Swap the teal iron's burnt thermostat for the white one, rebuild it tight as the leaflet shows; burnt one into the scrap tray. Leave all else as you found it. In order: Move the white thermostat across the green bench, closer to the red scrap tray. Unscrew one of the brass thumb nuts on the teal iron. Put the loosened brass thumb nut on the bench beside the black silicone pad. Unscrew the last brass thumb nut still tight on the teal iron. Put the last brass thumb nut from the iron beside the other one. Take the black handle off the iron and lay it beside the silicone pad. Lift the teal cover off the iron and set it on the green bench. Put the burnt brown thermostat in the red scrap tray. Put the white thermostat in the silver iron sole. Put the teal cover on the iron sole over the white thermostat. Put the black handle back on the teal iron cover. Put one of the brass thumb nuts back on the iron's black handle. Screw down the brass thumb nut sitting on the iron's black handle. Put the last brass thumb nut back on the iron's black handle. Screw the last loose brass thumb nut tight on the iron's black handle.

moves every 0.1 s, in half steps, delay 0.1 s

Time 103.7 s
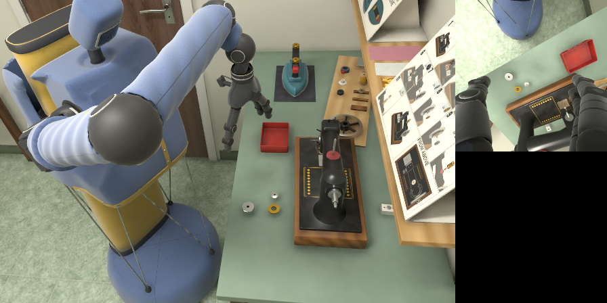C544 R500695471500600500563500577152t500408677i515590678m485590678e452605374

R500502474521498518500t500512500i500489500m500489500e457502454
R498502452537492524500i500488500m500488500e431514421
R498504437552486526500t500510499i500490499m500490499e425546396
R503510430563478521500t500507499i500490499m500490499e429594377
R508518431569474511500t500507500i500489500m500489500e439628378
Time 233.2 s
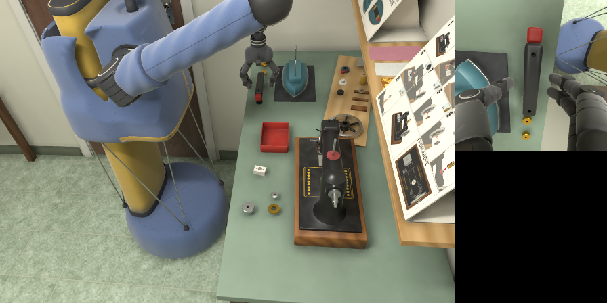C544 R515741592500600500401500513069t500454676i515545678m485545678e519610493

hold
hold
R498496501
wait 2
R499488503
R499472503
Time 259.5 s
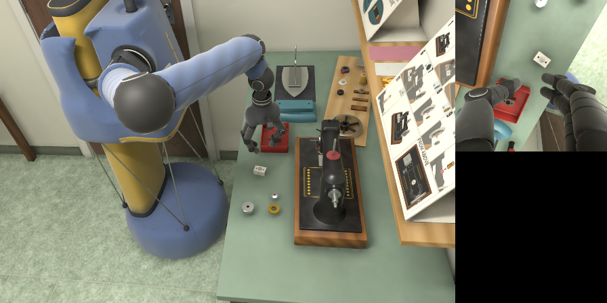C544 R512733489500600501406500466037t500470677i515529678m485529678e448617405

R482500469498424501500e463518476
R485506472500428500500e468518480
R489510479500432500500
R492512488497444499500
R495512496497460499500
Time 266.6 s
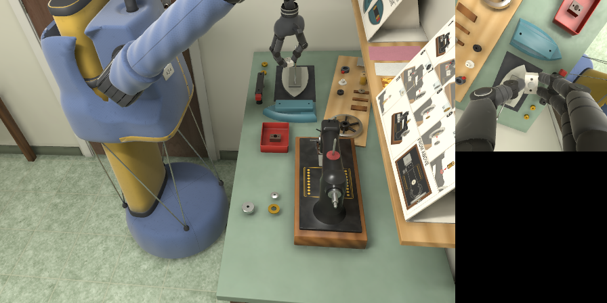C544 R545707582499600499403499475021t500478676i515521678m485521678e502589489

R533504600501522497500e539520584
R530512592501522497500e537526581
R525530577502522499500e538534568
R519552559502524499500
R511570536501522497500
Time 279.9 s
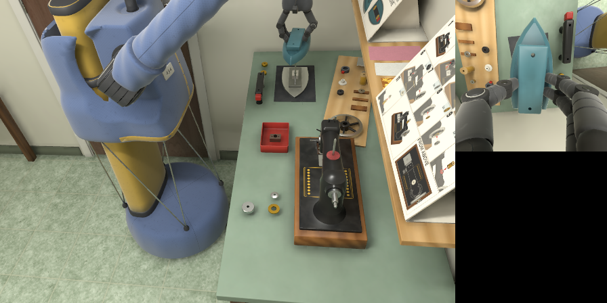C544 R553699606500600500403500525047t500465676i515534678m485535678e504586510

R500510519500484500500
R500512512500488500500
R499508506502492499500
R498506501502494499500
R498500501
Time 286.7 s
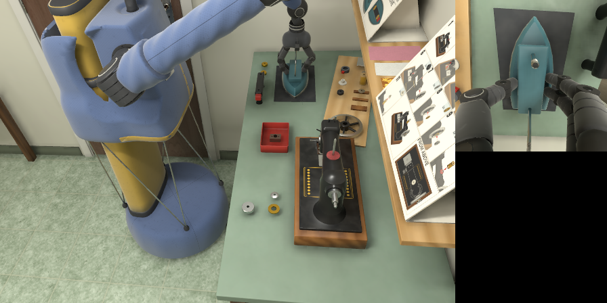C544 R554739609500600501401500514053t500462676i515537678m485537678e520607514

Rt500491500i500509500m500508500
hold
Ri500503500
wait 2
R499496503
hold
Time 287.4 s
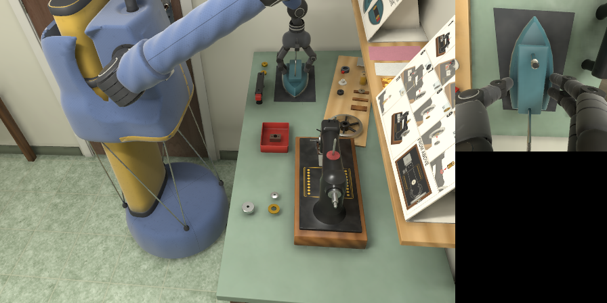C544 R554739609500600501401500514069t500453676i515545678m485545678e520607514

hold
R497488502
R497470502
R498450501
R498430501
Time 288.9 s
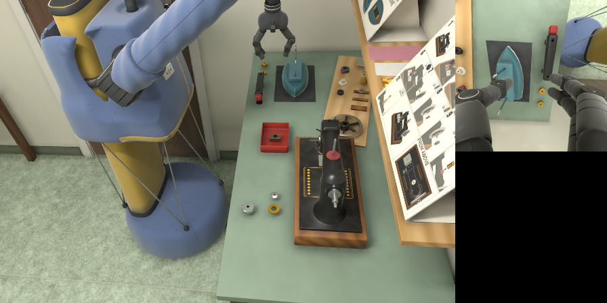C544 R525712596501600500401501514069t500453676i515545678m485545678e503588493

R448558481
R470556490e523530495
R486544497e520524502
R493530500e514518500
R496518500
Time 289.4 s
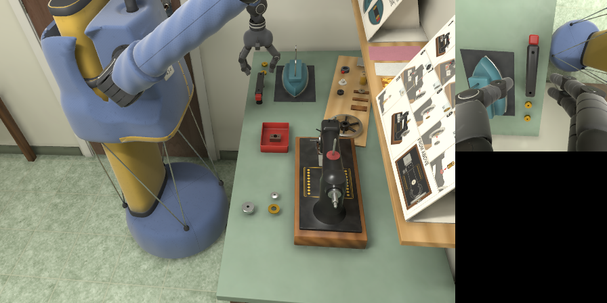C544 R515726592500600500401500513069t500453676i515545678m485545678e508595492

R498512501
R498506501
R499502503
R499500503
hold
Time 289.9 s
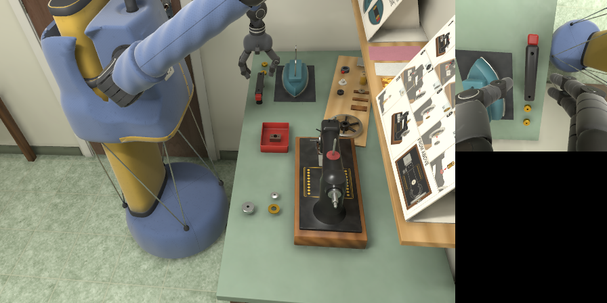C544 R515729592500600500401500513069t500453676i515545678m485545678e509596493

hold
hold
R498516501t500505500i500495500m500495500
R498532501
R499540503t500505500i500495500m500495500
R499538503t500500501i500499500m500500501
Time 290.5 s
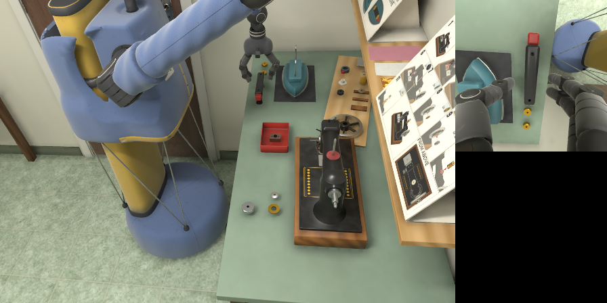C544 R515734591500600500401500513061t500458676i515541678m485541678e512600494

R498530501t500509499i500493499m500493499
R498520501t500503500i500497500m500497500e510512501
R499514503t500510498i500492499m500491499e506506501
R501508502t500498500i500501500m500501500
R500504500
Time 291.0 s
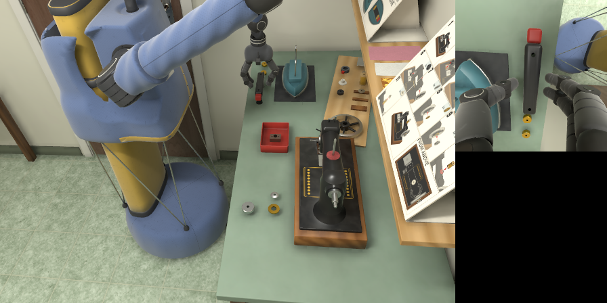C544 R515740591500600500401500513047t500465675i515535677m485535678e515603495

R500502500
Rt500498501
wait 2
Rt500508500i500492500m500492500
Rt500512500i500489501m500489501
Rt500512500i500489501m500489501
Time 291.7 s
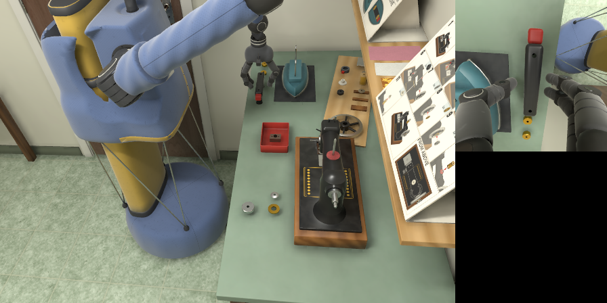C544 R516741591500600500401500513047t500465677i515534678m485534678e515603495

Rt500504499i500497500m500497500
Rt500518494i500486496m500486496
Rt500505499i500496499m500495499
Rt500515495i500487496m500487496
Rt500523490i500480493m500480493
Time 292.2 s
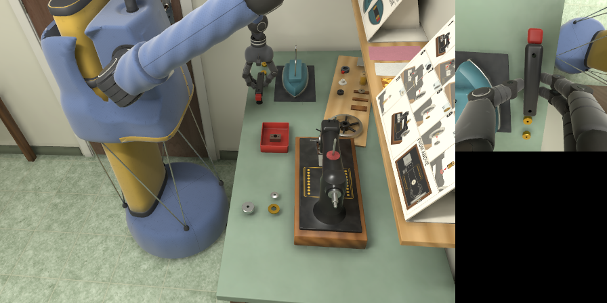C544 R516741591500600500401500513024t500477675i515524677m485524678e515603495

Rt500522491i500482494m500482494
Rt500520492
R498492501t500518493i500484495m500485495
R498480501t500517494i500485496
R498462501t500516495i500486496m500486496
R497448502t500515495i500487496m500487496
R497442502t500514495i500488496m500488497
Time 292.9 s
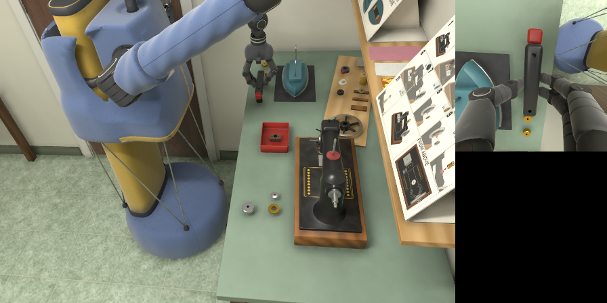C544 R516736591500600500401500514024t500477676i515524678m485524678e512599493

R498446504t500512496i500490497m500490497e475470487
R500462504t500511496i500491497m500491497e483478492
R499482503t500509497i500492498m500492498e494492494
R498496501t500508497i500493498m500493498e501502497
Re501502497
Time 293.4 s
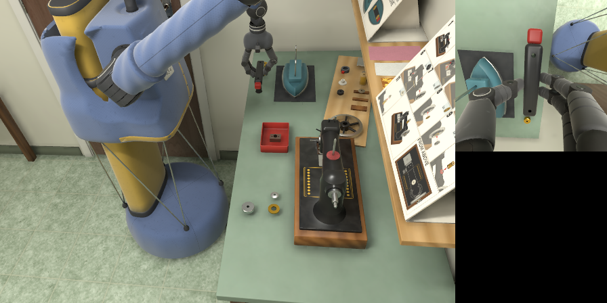C544 R515726591500600500401500513025t500476676i515524678m485524678e508595492

Rt500507498m500494498
R498488504i500494498
R499472503
R501454502
R505440504
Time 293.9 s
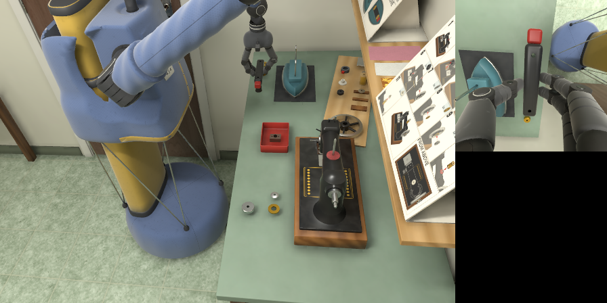C544 R516723591500600500401500514026t500476676i515524678m485524678e506592490

R516430511m500495498e471466495
R533422519e470464505
R553426528t500507498e479470518
R573446537e495484537
R586466542t500508497m500494498e508494550
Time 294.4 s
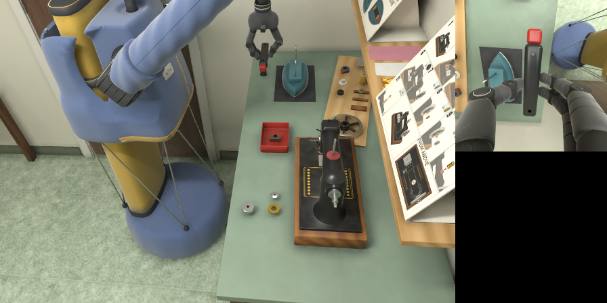C544 R525705595500600500401500513026t500476676i515524678m485524678e500584494

R588484546t500509497i500493498m500493498e516504556
R580492544e520508554
R570496536e518508550
R556498528e514508541
R543500523e512510530
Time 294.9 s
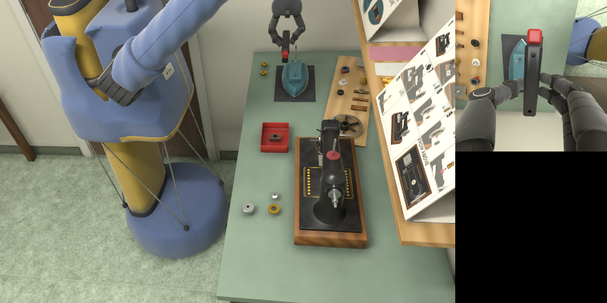C544 R547702606499600500401499513026t500476676i515524678m485524678e504586508

R531498518e509508522
R519498512e507506515
R510498505e504504507
R505498504e504504502
R502498503e504502502
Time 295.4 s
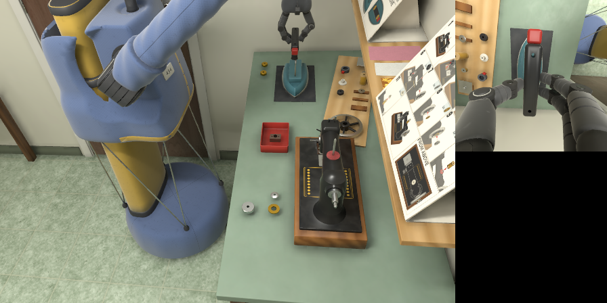C544 R553702609500600500401500513026t500476676i515524678m485524678e505587512

R502498503e504502502
Re503502501
R499498503
hold
hold
R497502502
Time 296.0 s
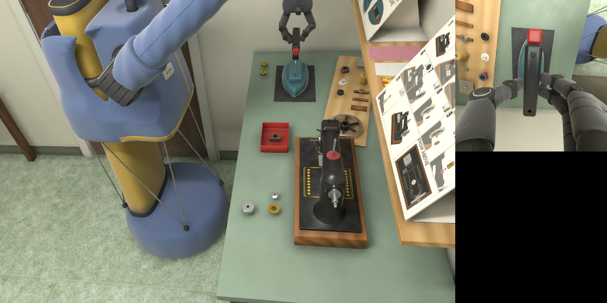C544 R554702609500600500401500513026t500476676i515524678m485524678e505587513

R495508503
R495510503500502500500
R497508502
R498506501
R498508501
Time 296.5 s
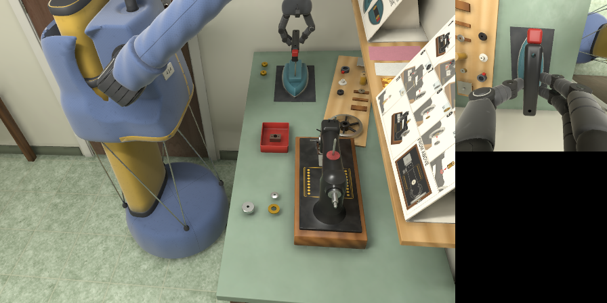C544 R553705609500600500401500514026t500476676i515524678m485524678e506588512

R497510502
R497512502t500510497i500492498
Ri500491497
Rm500492498
R499504498
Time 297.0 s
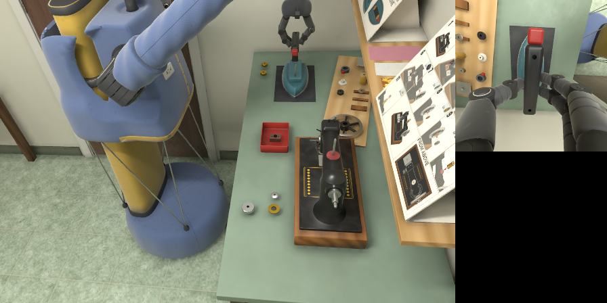C544 R553707609500600500401500514025t500476676i515524678m485524678e507589513

hold
hold
R494498502
R494500502
R497500499
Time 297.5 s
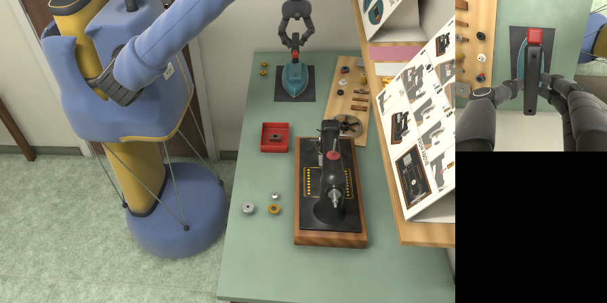C544 R553707609500600500401500514025t500476676i515524678m485524678e508590512

R499500498t500509497i500493498m500494499
R499498498
hold
Rt500508497
Ri500493498m500494498
Rt500507498i500494498m500495498
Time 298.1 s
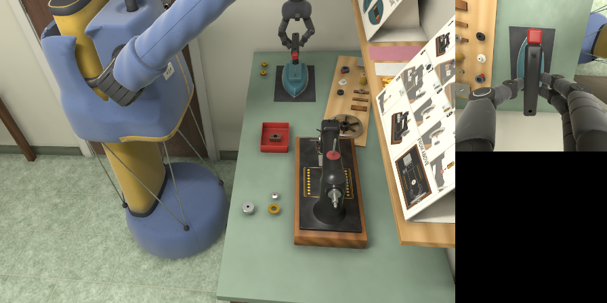C544 R553708609500600500401500514026t500476676i515524678m485524678e508590512

hold
R501498502
Rt500508497
R500496504
R502496506i500493498m500494499
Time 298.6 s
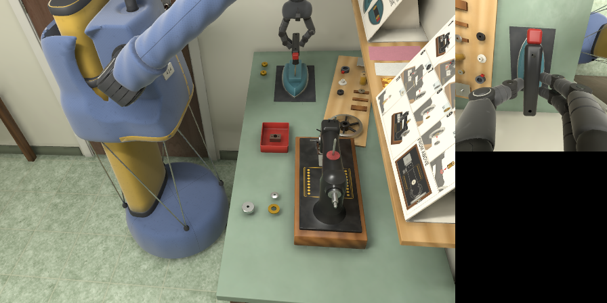C544 R554708609500600500401500514026t500476676i515524678m485524678e508590512

Rt500509497
Ri500492498m500493498
hold
Ri500493498m500494498
R498496501t500508497
R497494502i500494498
R497492502
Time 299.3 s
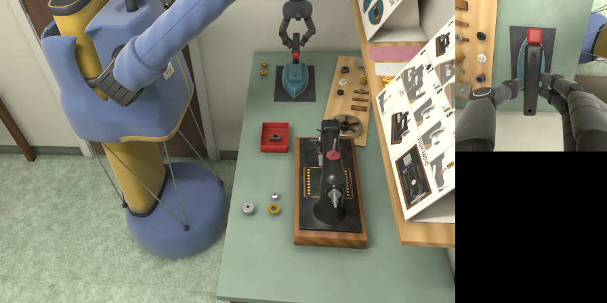C544 R554707609500600500401500514026t500476676i515524678m485524678e508590512

hold
R498496501
hold
Rt500509497i500493498
R498502501
R499514503
R499528503e512516504
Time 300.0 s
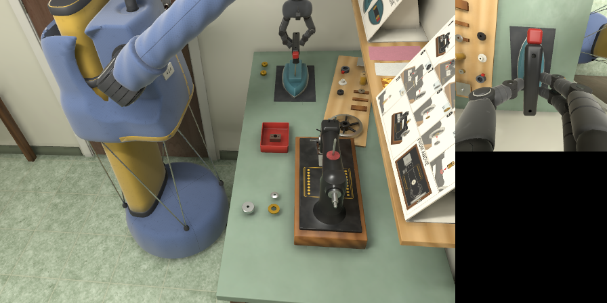C544 R554708609500600500401500514026t500476676i515524678m485524678e508590512

R499544503e517522504
R498550504
R499548503
R499538503
R499528503
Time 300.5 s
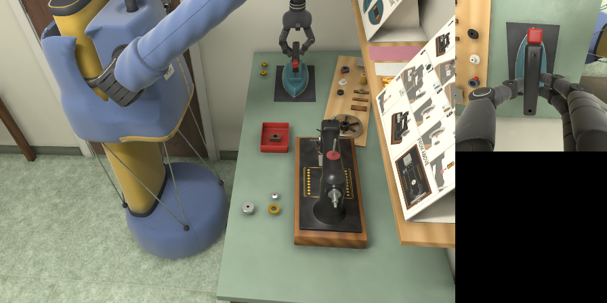C544 R554720609499600500401499514026t500476676i515524678m485524678e513597513

R499518503
R500510500
R500504500
R498504501
Rt500510497i500492498m500493499
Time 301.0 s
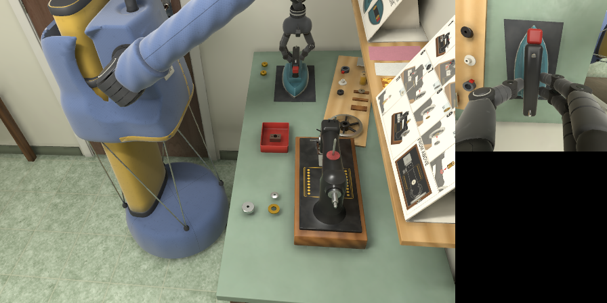C544 R554724609500600500401500514025t500476676i515524678m485524678e515599513

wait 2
R498504501t500506498i500495499m500496499
Rt500501500i500499500m500499500
Rt500499500i500501500m500501500
Rt500498500i500503500m500503500
Rt500497500i500504500m500504500
Rt500494500i500506500m500506500
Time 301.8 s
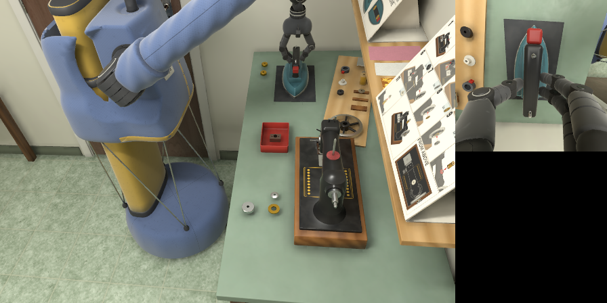C544 R554725609500600500401500514030t500474676i515526678m485526678e515599513

R497496502t500488500i500511500m500511500
hold
Rt500493500
R499498503
hold
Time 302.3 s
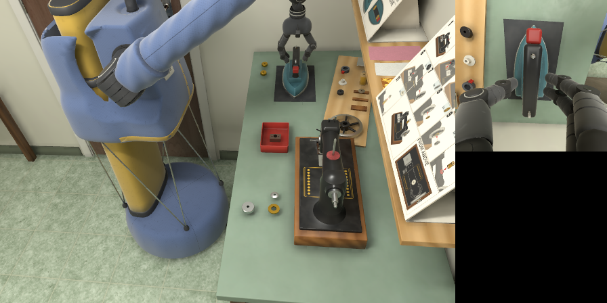C544 R554724609500600500401500514053t500461676i515537678m485537678e515599513

hold
R498498501
R498496501
R498490501
R498476501500498500500
R496460505500494500500
R490444511500492500500e477468508
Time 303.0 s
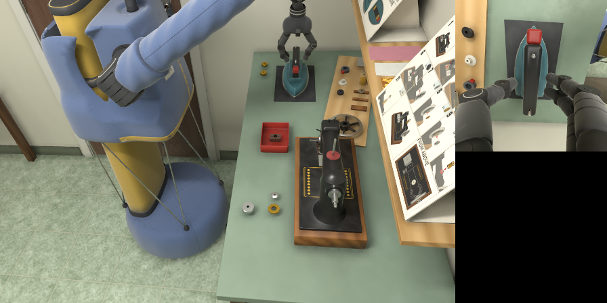C544 R554721609500600500401500513054t500461676i515537678m485538678e513596513

R480440525500492500500e473464517
R464442544500490500500
R449456561500488500500
R437474573500488500500
R433494581498488501500
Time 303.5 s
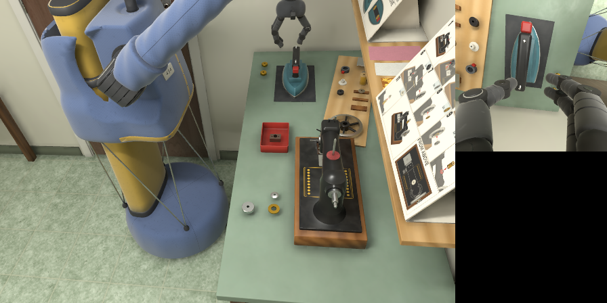C544 R545708619500600501400500504054t500461676i515537678m485538678e507588521

R433506581498488501500
R435520577500488500500e504506562
R438540570500486500500e510516557
R448560559501486502500e520532554
R465578541501486502500e528544541
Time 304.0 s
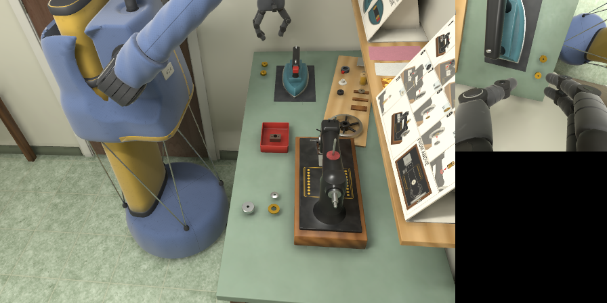C544 R528714639500600499400500492054t500461676i515537678m485538678e508591538

R480582525502488499500e531546530
R489576512502490499500e528542518
R492564503503492501500e525536510
R496548500e519530504
R499532498502496499500e514522503
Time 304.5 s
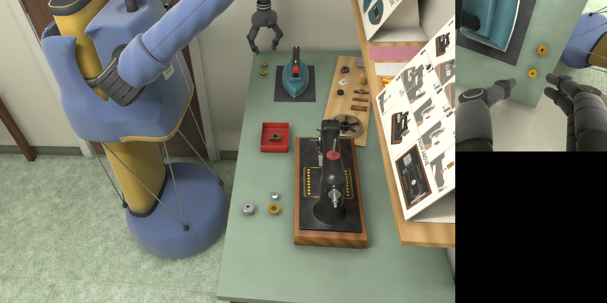C544 R524734644500600500402500482054t500461676i515538678m485538678e514601544

R499522498
R500512500
R498506501500500500500
R497504499
R497502499
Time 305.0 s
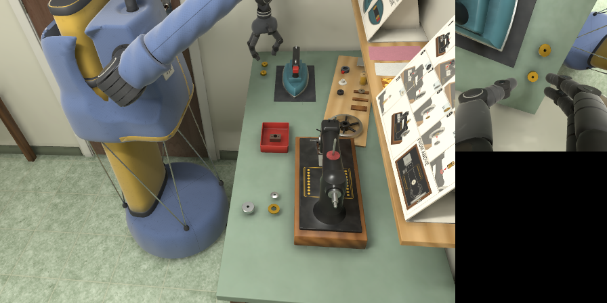C544 R525739644500600500402500481054t500461676i515538678m485538678e516603545

R497502499
hold
hold
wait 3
R499498498
hold
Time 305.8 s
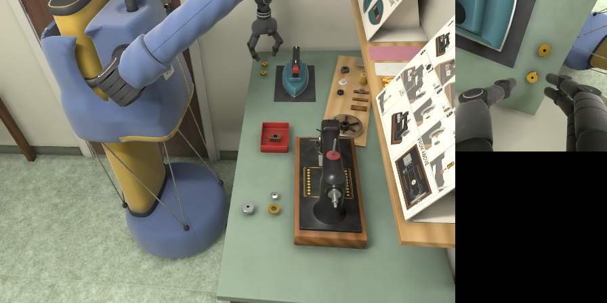C544 R524740644500600500402500481054t500461676i515538678m485538678e516604545

hold
hold
R498512501t500505500i500495500m500494500
R497528502
R497538502i500495500m500494500
R498536501t500503499m500497499
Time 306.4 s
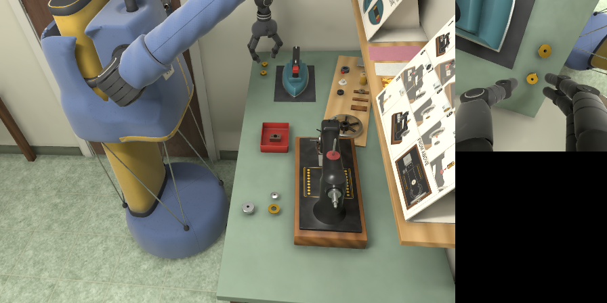C544 R524744644500600500402500481045t500465676i515534678m485533678e518607546

R498528501t500513497i500490498m500490497
R498518501t500503499i500497499m500497499
R498512501t500509498i500492498m500492498
R498506501t500495502i500503501m500504501
R499504498t500495502
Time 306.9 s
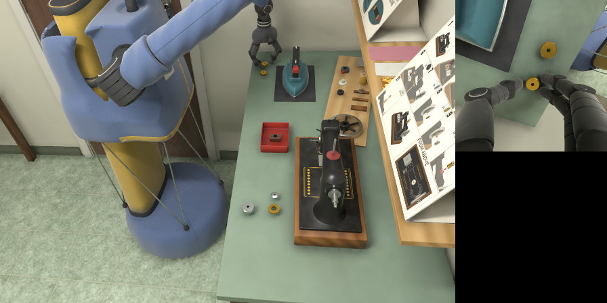C544 R524750644500600500402500481028t500474674i515526677m485525676e520611548

Rm500506502
hold
Ri500502501
R498500501
Rt500498500
Rt500503500i500496500m500496500
Rt500511500i500489500m500488500
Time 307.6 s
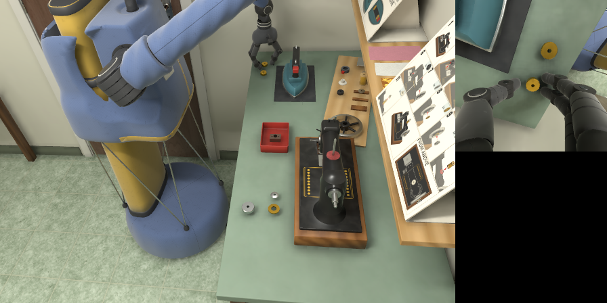C544 R524751644500600500402500481039t500468676i515529678m485530678e520611547

Rt500515496i500489497m500489497
Rt500530487i500476491m500477491
Rt500538479i500468486m500469486
Ri500472488
Rt500532482i500474489m500470487
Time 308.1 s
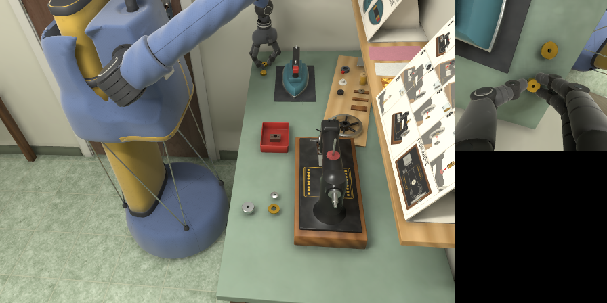C544 R524751644500600500402500481013t500483673i515516676m485520677e520611548

Rt500531483i500476489
R498496501t500530484i500477490m500470487
R500486500t500528485i500479491m500471487
R500474500t500527486i500481491m500472487
R498462501t500525487i500483492m500473488e487474494
